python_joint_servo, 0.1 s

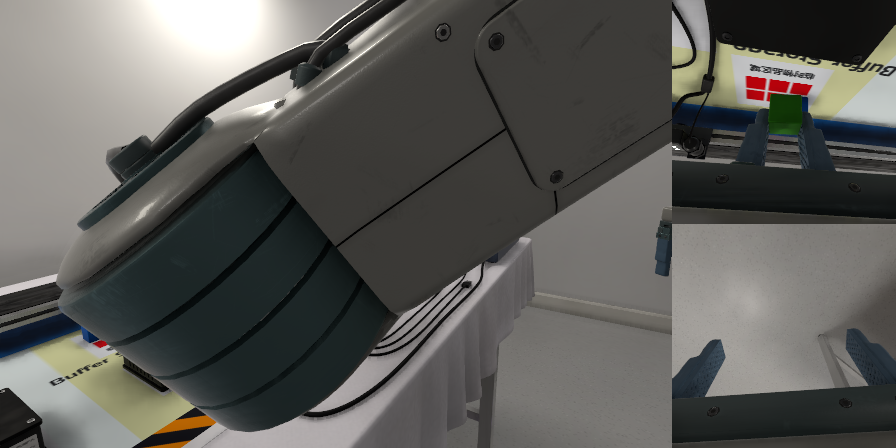R joints 25 0 89 0 -114 0, 599 -239 30, 0 0 -100, 0 100 0, 110. L joints 12 54 72 28 -61 42, 567 780 73, 39 48 -79, -77 63 0, 24. Torso joints 726. Camera -12 560 289, 97 -15 -20, -16 -99 -3
right.servo_j([0.433, 0.000, 1.558, 0.000, -1.991, 0.000])
right.gripper.move(0.110)
left.servo_j([0.208, 0.948, 1.255, 0.488, -1.066, 0.736])
left.gripper.move(0.024)
torso.move(0.726)

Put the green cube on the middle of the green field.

left.servo_j([0.206, 0.951, 1.261, 0.490, -1.070, 0.739])
left.gripper.move(0.014)
